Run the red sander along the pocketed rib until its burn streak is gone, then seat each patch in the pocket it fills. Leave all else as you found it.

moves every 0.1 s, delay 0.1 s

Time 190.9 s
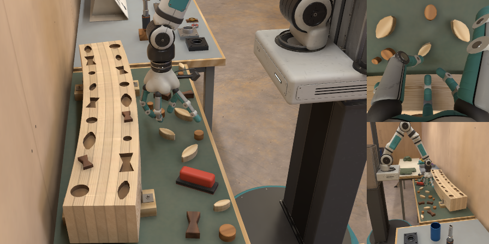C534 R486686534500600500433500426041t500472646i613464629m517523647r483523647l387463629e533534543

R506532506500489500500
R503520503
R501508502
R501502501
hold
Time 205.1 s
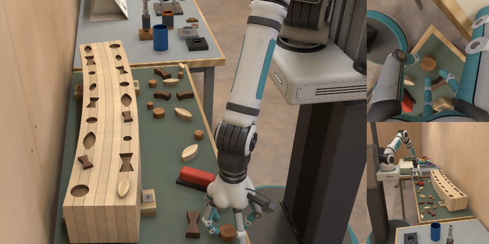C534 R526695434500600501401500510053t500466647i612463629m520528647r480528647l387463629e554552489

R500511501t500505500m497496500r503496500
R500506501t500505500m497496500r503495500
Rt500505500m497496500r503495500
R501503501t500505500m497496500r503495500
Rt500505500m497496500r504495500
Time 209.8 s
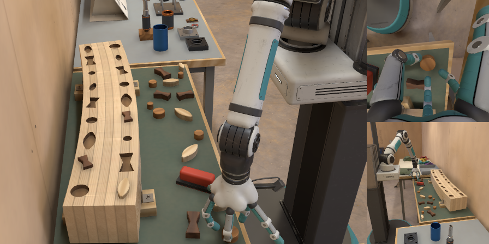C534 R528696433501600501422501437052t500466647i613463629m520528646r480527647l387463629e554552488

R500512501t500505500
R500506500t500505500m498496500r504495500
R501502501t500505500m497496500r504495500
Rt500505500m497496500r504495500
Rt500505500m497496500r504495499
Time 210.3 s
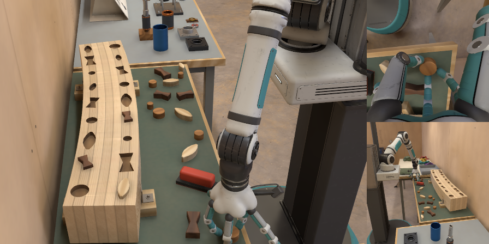C534 R528700433501600501422501437038t500474647i613463629m517522647r485521648l387463629e554554487

Rt500501499m499500500r501498499
Rt500508496i498501502m496495497r505493496l502501502
Rt500514492i494502505m493491494r508488493l505502505
R500493501t500519490m491487492r510485491l506502505
R498485501t500518491i494502505m491488493l506502505
R491473500t500515493i494502505m493490495r508488493l506502505
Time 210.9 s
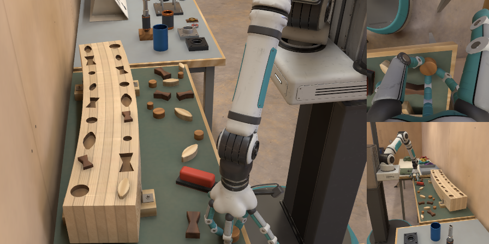C534 R528698433501600501422501437034t500475646i608465633m515521646r486520647l392465634e554552488

R483464499t500512495i494502505m494492497r507490495l506502505
R474460499i494502504m495492496l506502505
R468461499i494502504m494492496
R463463498i494502504
R459465498i493502504
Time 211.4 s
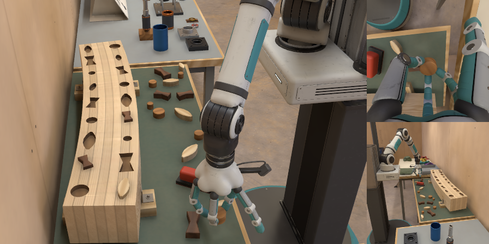C534 R515680433501600501422501437035t500475647i599468640m516521646r486520647l400468640e551545496

R457468499i493502504
R456471499
R455474500i495502502
R453476500
R452479501
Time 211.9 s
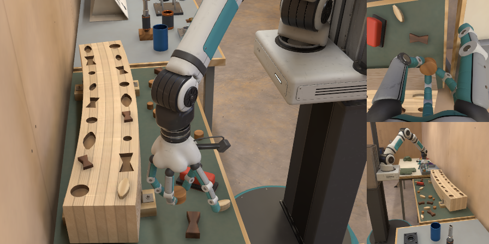C534 R491664431501600501422501437035t500475647i590471644m516521646r486520647l400468640e543547500

R451482502
R450485503
R449488504
R449492504t500513494m494491495r507489494
R449495504499500501500t500512494r506489494
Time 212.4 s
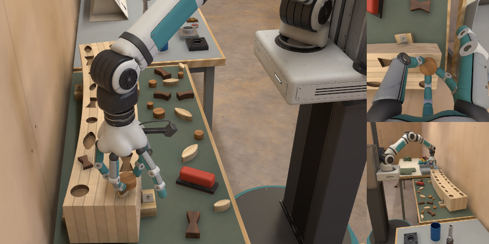C534 R464656432501600501422501437034t500475647i589471645m516521646r486520647l400468640e530560499

R453501504t500514493m493490495r507488494
R459506504t500516492m492489494r508487493
R474510503t500517491m492488493r509486492
R489511502
R498506501t500515493m493490495r508488494
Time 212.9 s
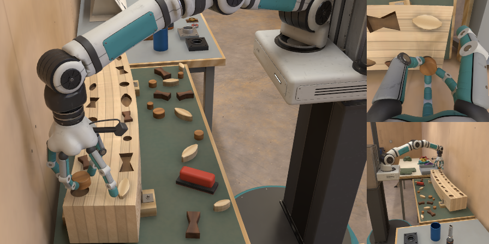C534 R443659433501600500422501437034t500475646i589471645m515521646r486520647l400468640e520578498

R500501501t500512494m495492496r506490495
hold
hold
hold
R501500503
R501502504
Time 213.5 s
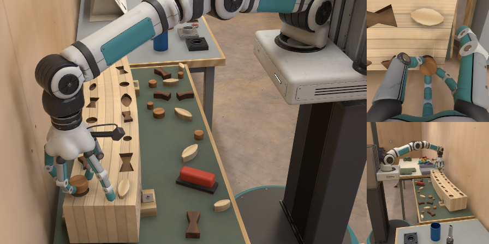C534 R443661434500600500422500437034t500475646i589471645m516521646r486520647l400468640e520578498

R501503505
R501503503
R501504502
R501504501
R501504501
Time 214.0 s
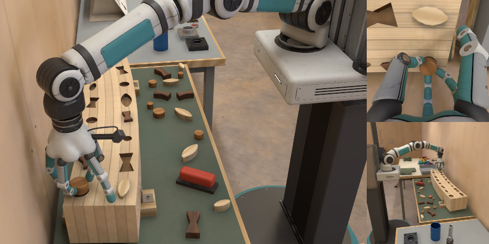C534 R443663435500600500422500437034t500475646i589471645m516521646r486520647l400468640e520579498

R501503501
R501504501
R501504501
hold
R502500502t500513494m494491496r507489495
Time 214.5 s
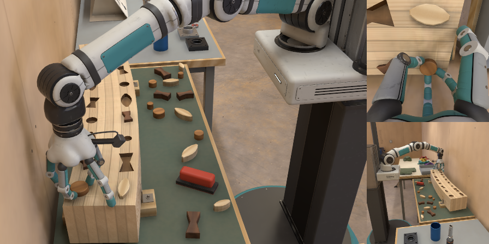C534 R442666434500600500422500437034t500475646i589471645m516521646r486520647l400468640e519580498

Rt500512494r506490495
Rt500513494
Rt500515493m493489494r507488493
Rt500508496m496494497r504493497
Rt500501500m500499500r500499500
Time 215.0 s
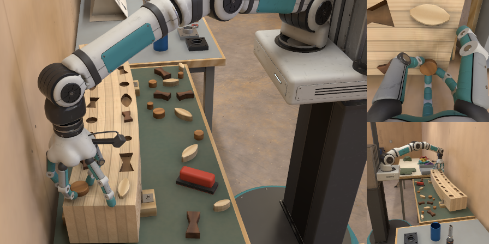C534 R442666434500600500422500437034t500475646i589471645m516521646r486520647l400468640e519579498

R501499501t500499500m500501500r500501500
Rm500501500r499501500
Rt500499500m500501500r499501500
Rm501501500r499501500
Rt500496499i502499499m503504499r497505500l499500499
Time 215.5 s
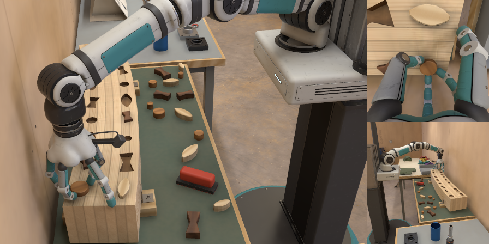C534 R442666434500600500422500437038t500473647i589471645m517523647r485521647l400468640e519580498

Rt500491500i511496494m505508500r493509500l493498495
R501494502t500491500i513496492m504506500r493510500l490497492
R501484502t500496500i516495490m502503500r493509500
R509480501r498502500l493497494
R525489499i508497494m499499500r501498500l495498495
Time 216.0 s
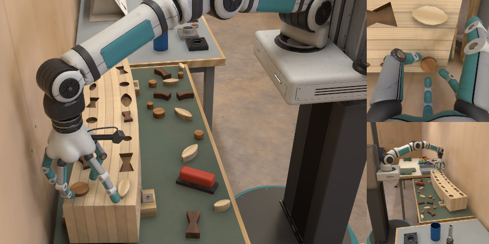C534 R444661435500600500422500437057t500465646i606466635m521529646r478531646l391465633e520576498

R530500499i507498494
R518508500
R505510501
hold
R501499502
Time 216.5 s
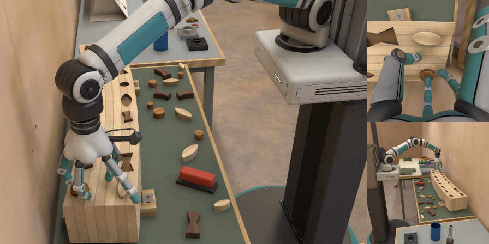C534 R451663434500600500422500437053t500465646i612464629m520528646r480527645l388464629e524569498

R502493502
R506488502r499501501
R515484503500501500500
R528485505500505500500
R541488506500511500500
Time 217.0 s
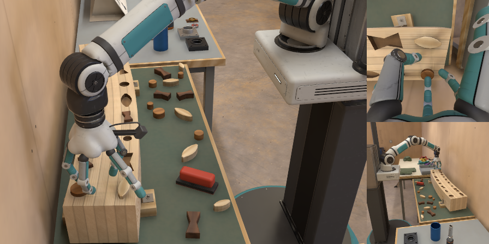C534 R457658435500600500420500440054t500465646i612464629m520528646r480528647l388463629e528561500

R549495507500515500500
R552503507500516500500
R551511507500516499500
R548519507500517499500
R544527507500517500500
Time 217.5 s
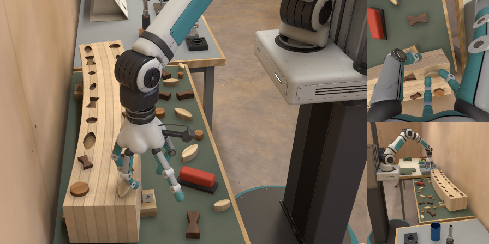C534 R484662438500600500406500466054t500465646i612464629m520528646r479528647l388463629e541546503

R540533506500516500500
R536537506500516499500
R533541505500516499500
R528542505500515500500
R521541504500514500500
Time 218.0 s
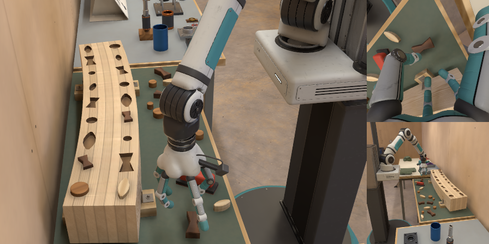C534 R502683440500600501400500495054t500465646i612464629m520528646r479528647l388463629e545548498

R513535503500510500500
R507524502
R503513501499501500500
R501505501
hold
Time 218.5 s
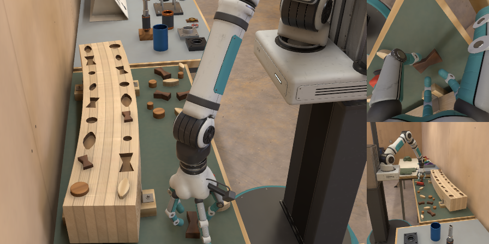C534 R506695441500600500400500505054t500465646i612464629m520528646r479528647l388463629e543553494

hold
R500505501t500501500m500499500r501499500
R500510501500499500500t500504500m498497500r503496500
R500510501t500504500
R501505500t500504500m497497500r503496500
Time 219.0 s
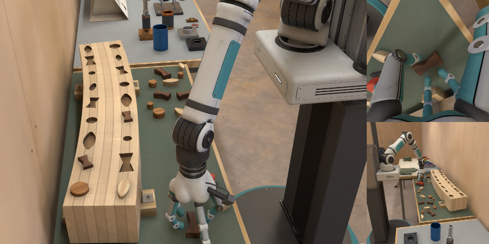C534 R505699441500600500400500504048t500468646i612464629m519526646r481526647l388463629e542556492

R501502501t500504500m497497500r503496500
Rt500504500m498497500r503496500
Rt500504500m498496500r503496500
Rt500504500m498496500r503496500
Rt500504500m498496500r503496500
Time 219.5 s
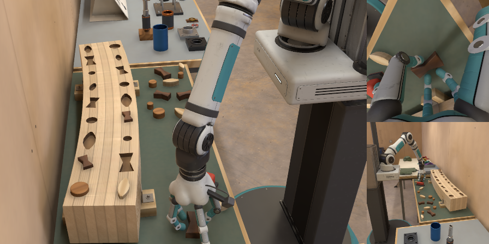C534 R505699441500600500400500504036t500474646i612464629m516521646r485520647l388463629e542556492

Rt500504500m497496500r503496500
Rt500504500r503495500
Rt500504500m497496500r503495500
Rt500504500m497496500r503495499
Rt500504500m497496500r504495499
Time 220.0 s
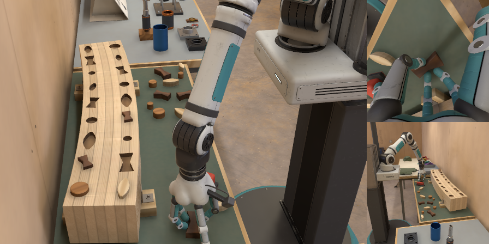C534 R505699441500600500400500504022t500480646i612464629m512516647r490514647l388463629e542556492

Rt500505500m497496500r504495500
R501498501t500499500m497496500r500500499
R501493501t500506497i499500501m497496497r503495497l501500501
R500486502t500513493i496501504m494491494r505491493l504501504
R496474503500499500500t500519489i494502505m493489492r508487492l506502505
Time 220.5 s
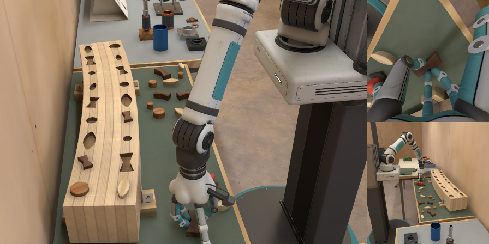C534 R505697441500600500400500504015t500482647i612464630m508512646r493512646l388464630e543554493

R491464505500497500500i494502505m495490494r506488492l506502505
R486457508500497500500i494502505m496489494r506487493l506502505
R482454511500496500500i494502505r505487493l506502505
R477455513500496500500i494502504r504487493l506502504
R473458514501496500500i494502504l506502504
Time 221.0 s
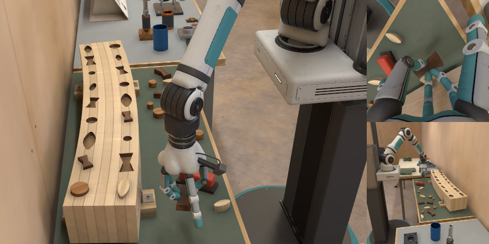C534 R497675445500600500400500497013t500483646i602467638m507512645r494511646l398467638e545543503

R469462516501496500500i493502504m497489494l506502504
R466465516500496500500i493502504r503486492l507502504
R462472518500496500500t500517490i493502504l507502504
R459480519500496500500i493502504
R459489518500497500500m498489495r502486493l505502502
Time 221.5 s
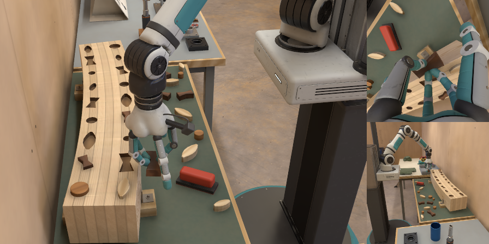C534 R477659454501600500401501490013t500483646i593470644m507512645r494511645l407469643e540540511

R463496516500498501500
R475503511
R487506506
R496504503m499488494r501485492
hold
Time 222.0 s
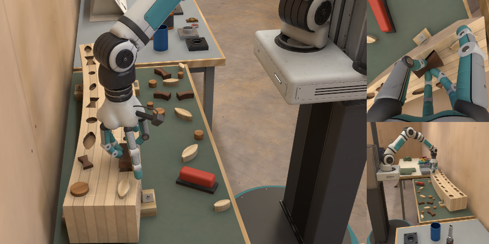C534 R465660459500600500401500488013t500483646i590471645m507512645r494511646l411471645e534544512

hold
R501499501500499500500
hold
R501499501500500500500m500488495r500485493
hold
R500500502500499499500
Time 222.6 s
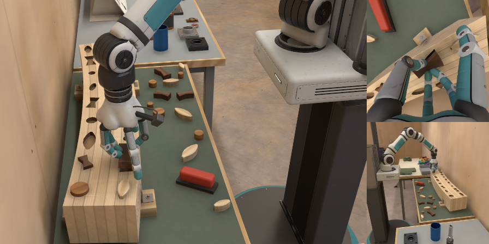C534 R465660459500600500401500487013t500483646i590471645m507512645r493510646l411471645e534544512

R500503503500497499500m501488495r500485493
R500505503
R501504501
R501504501
R501504501t500518489m502488495r499485493
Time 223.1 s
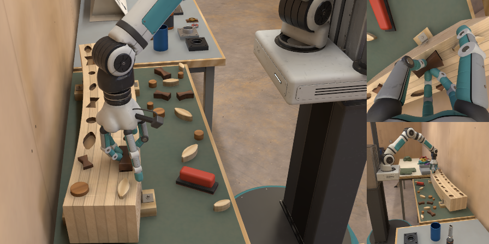C534 R465663459501600501401501485013t500483646i590471645m507511645r493510646l411471645e533546512

R501504501
R501505502
R501506502
R501506502m503488495r498484493
R501504503
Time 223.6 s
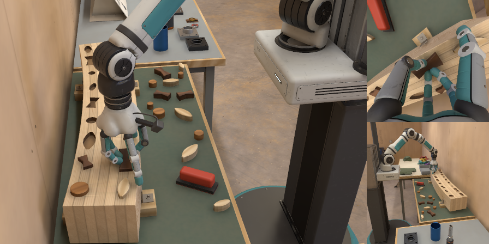C534 R465666459501600501401501485013t500483646i590471645m507511645r493510646l411471645e532547511

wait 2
Rt500509495m500495498r501493497
Rt500501500m500500501r501500500
R501499501t500499500m501500500r499500500
Rm501501500r499500500
Rt500500499r498500499
Rt500499500i502500499m502501500r498501500l498500499
Rt500495500i503499499m505505500r495505500l497499499
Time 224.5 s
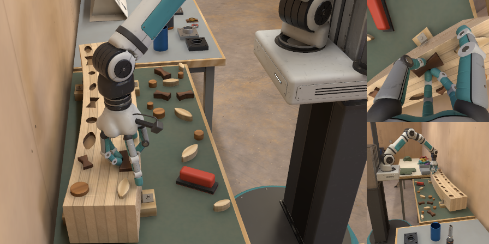C534 R465666459501600500401501485017t500480647i590471645m508513645r492512646l410471644e532547511

R501497502t500492499i513496493m508508500r492510500l487496493
R501488501t500493500i513496492m508508501l484495490
R503480500500500501500t500497500i511496492m504505501r496505501l485495490
R514485495t500501500m501502501l489496492
R523496490t500502500i512496490m499500501l492497494
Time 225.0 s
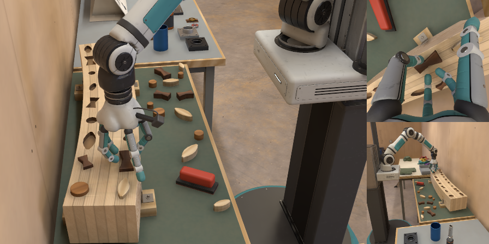C534 R467660458500600501401500485037t500473646i601467639m516521646r485521646l392465633e535544512

R517506492
R507510497
R501508502i504499496l498499498
R500501502
R501496502
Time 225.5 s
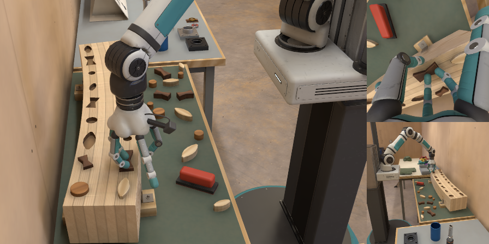C534 R471663456500600500401500485034t500475646i612464630m515520646r485520646l388463630e536544511

R502491501l499500499
R509485500500502500500
R520483500500506500500
R534489500500515500500
R544499500500524500500
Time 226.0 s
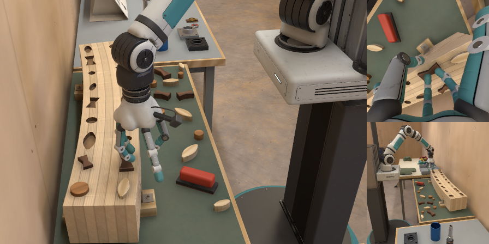C534 R479658455500600501400500496035t500475646i612464629m515521647r485520647l387463629e542538513

R547510501500528500500
R546518502500529500500
R544524503500529500500
R542526503500530500500
R541528504499530500500
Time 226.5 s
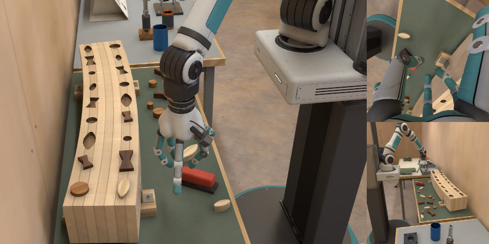C534 R503668456500600501412499548035t500475646i612464629m515521647r485520647l387463629e551534512

R540530504499529500500
R538533504500529500500
R534535503500529500500
R527536503500526500500
R520534503499521500500
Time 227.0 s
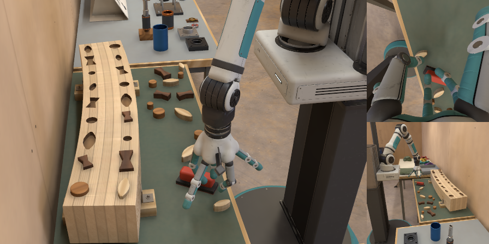C534 R522686457500600501448499586035t500475646i612464629m515521647r485520647l387463629e553538503

R512526502499512499500
R505517501
R502508501
hold
hold
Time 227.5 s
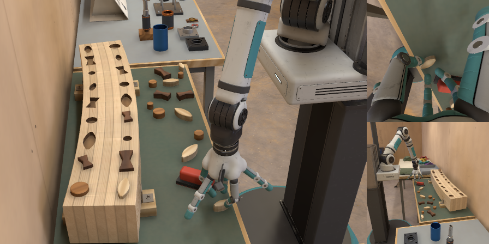C534 R525695457501600500458500591035t500475646i612464629m515521647r485520647l387463629e551543499

hold
R500506501t500501500m499498500r501499500
R499512500t500505500m497495500r503496500
R499511500
R500506501t500505500m497495500r503496500
R501502501t500505500m496495500r503496500
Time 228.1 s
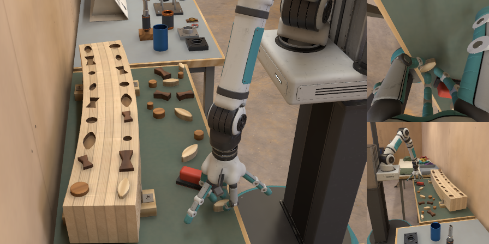C534 R524699457501600500458500591026t500479646i612464629m512517647r487517647l387463629e549546497

R501500501t500505500m496495500r503496500
Rt500505500m496495499r503496500
Rt500499500m499499499r503495500
Rt500506497i499500501m496494496r504495497l502500502
R501498501t500513492i495501504m493489493r507491493l505502505
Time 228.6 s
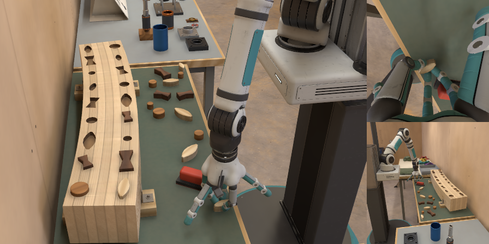C534 R524700457501600500458500591018t500482647i612464629m509513647r490513648l387463629e549546496

R500492502t500519489i494502505m491486491r508488491l506502505
R497484505i494502505l507502506
R490474512500498501500t500517490i494502505l506502505
R482467521500495500500i494502505l506502505
R475465529500492500500i494502504l506502505
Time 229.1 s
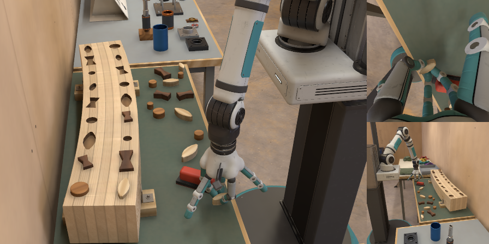C534 R521692461500600500456500590015t500483646i605466636m508512646r491513646l395466636e550539504

R471467534500489500500i494502504m493487492
R468470536501487500500i494502504r506488492
R466473537501486500500i493502504
R466475538501486500500i493502504
R466477539500487500500
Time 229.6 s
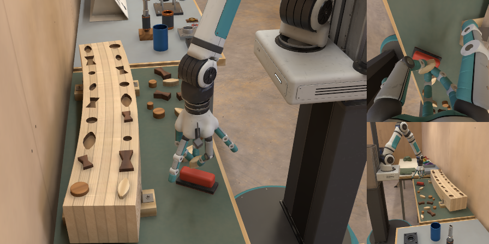C534 R505676479501600500437500577015t500483646i595469642m508512646r491513646l400467640e549530521

R465478539500487500500i495502502
R464479539501487501500
R463480539501487501500
R462480539501487500500
R462482539500487500500m494487492
